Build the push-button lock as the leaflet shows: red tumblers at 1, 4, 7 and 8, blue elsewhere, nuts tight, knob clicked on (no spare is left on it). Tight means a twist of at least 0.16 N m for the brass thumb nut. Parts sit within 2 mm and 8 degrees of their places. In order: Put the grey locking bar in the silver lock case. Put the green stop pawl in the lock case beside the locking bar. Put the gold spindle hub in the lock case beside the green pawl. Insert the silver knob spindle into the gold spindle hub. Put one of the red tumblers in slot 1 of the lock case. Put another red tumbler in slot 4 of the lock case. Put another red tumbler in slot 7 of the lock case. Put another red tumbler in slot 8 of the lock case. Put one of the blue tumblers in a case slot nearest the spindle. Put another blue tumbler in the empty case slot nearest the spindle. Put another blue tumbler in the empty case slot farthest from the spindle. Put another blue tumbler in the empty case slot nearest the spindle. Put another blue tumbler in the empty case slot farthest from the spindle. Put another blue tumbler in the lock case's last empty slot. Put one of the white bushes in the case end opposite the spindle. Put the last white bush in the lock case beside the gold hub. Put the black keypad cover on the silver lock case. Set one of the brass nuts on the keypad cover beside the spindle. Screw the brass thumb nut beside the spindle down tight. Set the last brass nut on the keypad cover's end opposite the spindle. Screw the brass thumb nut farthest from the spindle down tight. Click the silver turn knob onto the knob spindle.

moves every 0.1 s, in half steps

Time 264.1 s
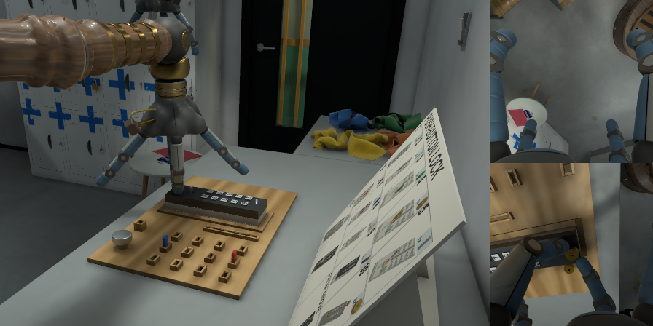C520 R468589450503600501476500597022t500482679i646500658m500523679r358500662e422515355 L435534584500600500494500400195t500610679i610500679m500390679r390500679e434474481

Rt500516489i494500505m500475485r501500501
Rt500522485i492500506m500469479r505500504
Ri492500506m499471481r507500505
Rt500521487i492500506m499472482r507500505
R496504499t500520487i492500505m498476485r507500505
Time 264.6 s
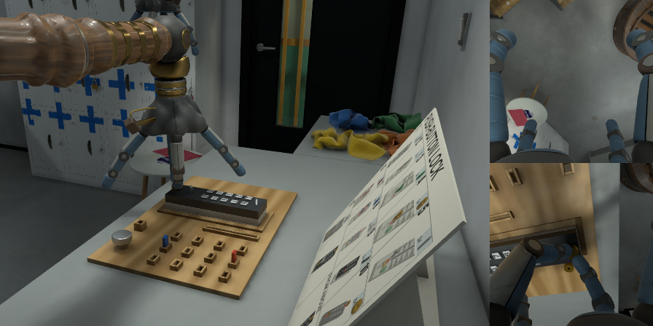C520 R468588450503600501476500597005t500489674i635500666m501514674r366500668e422515355 L435534584500600500494500400195t500610679i610500679m500390679r390500679e434474481

Rt500513492i492500505m499479486r508500505
R498512500i492500505m499478485
Rt500514491i492500505m499477484
Ri491500505r504500502
Ri491500504r505500502
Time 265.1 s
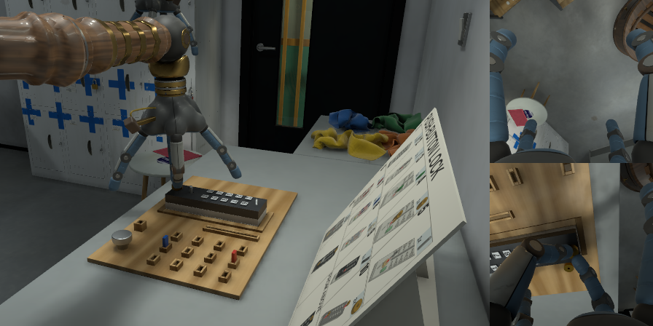C520 R468588450504600501475500597005t500489674i623500673m501514674r375500673e422515355 L435534584500600500494500400195t500610679i610500679m500390679r390500679e434474481

Ri493500503r505500502
R496512497500504500500r505500502
R496512497500514500500r505500502
R496512499500522500500
R494512499502528502500
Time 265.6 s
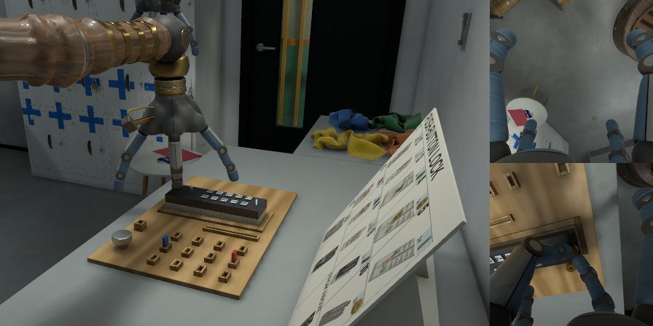C520 R468588450504600500484501599005t500489674i616500676m502514675r383500676e422515355 L435534584500600500494500400195t500610679i610500679m500390679r390500679e434474481

R492514499502528502500
R492514499500518502500
hold
hold
R490514498502514502500
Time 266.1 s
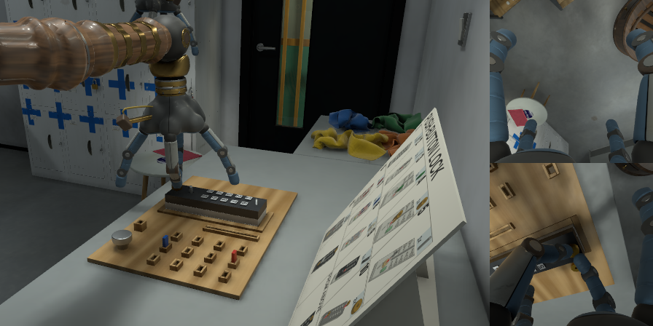C520 R469588450504600500496500600006t500489675i616500676m504514675r384500676e422517355 L435534584500600500494500400195t500610679i610500679m500390679r390500679e434474481

R490514498502524502500
R490514500500528502500e499510504
R490514500500528502500
R490514500500518502500
hold
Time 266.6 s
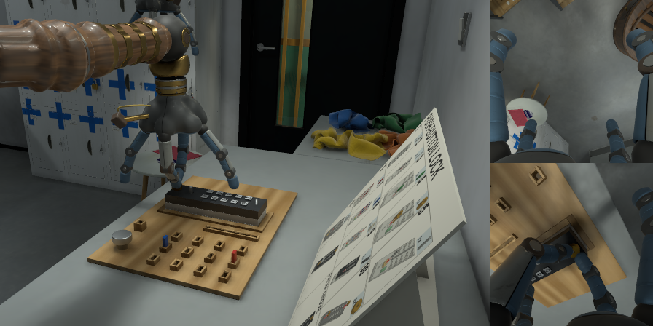C520 R469588450505600499517500599006t500489675i616500676m507514675r384500676e422517356 L435534584500600500494500400195t500610679i610500679m500390679r390500679e434474481

hold
R488506500502502502500m496476483
R488498500t500508494i507500497m496483489r493500497
R490494500t500496500i520500489m496498498r483500491
R492488501t500487504i523500486m496509503r476500485
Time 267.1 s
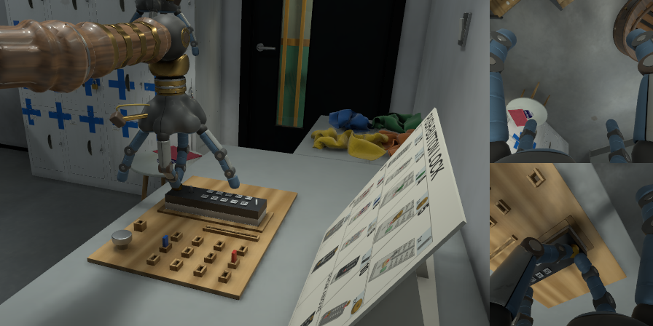C520 R468588450504600499517500598007t500488674i624500673m504514675r376500673e422518355 L436534584500600500494500400195t500610679i610500679m500390679r390500679e434474481

Rt500486505i519500487m496511504r481500487
R496494499500498500500i513500490r486500489
R498500500500484500500t500497501
R500500500500470500500
R500498498500464500500
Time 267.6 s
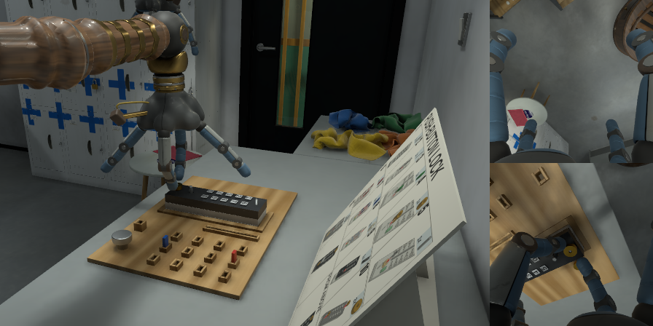C520 R468586450504600500506500600031t500475679i646500657m500525679r355500658e422517355 L435534584500600500494500400195t500610679i610500679m500390679r390500679e434474481

R498498498500464500500e502488498
R496498499500464500500
R496498499500466500500
R498500500500478500500
hold
